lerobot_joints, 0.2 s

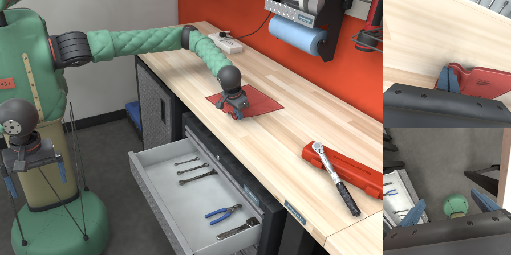R joints 96 27 -84 96 96 -98 70, 782 3 502, 0 0 -100, 0 -100 0, 110. L joints 128 96 -126 108 68 -100 -75, 559 782 370, -5 34 -94, -100 -8 3, 2. Torso joints 642. Camera 1556 49 1139, -74 38 -56, 45 89 1
{"right_j1.pos": 96.1, "right_j2.pos": 26.6, "right_j3.pos": -83.6, "right_j4.pos": 95.6, "right_j5.pos": 96.1, "right_j6.pos": -98.3, "right_j7.pos": 69.7, "right_grip.pos": 100, "left_j1.pos": 127.8, "left_j2.pos": 95.5, "left_j3.pos": -125.8, "left_j4.pos": 107.6, "left_j5.pos": 68.1, "left_j6.pos": -99.7, "left_j7.pos": -74.5, "left_grip.pos": 2, "t1.pos": 642.0}

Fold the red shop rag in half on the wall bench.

{"right_j1.pos": 96.2, "right_j2.pos": 26.7, "right_j3.pos": -83.5, "right_j4.pos": 95.7, "right_j5.pos": 96.2, "right_j6.pos": -98.4, "right_j7.pos": 69.7, "right_grip.pos": 100, "left_j1.pos": 123.6, "left_j2.pos": 98.0, "left_j3.pos": -118.2, "left_j4.pos": 110.4, "left_j5.pos": 67.0, "left_j6.pos": -99.6, "left_j7.pos": -74.3, "left_grip.pos": 1, "t1.pos": 641.2}
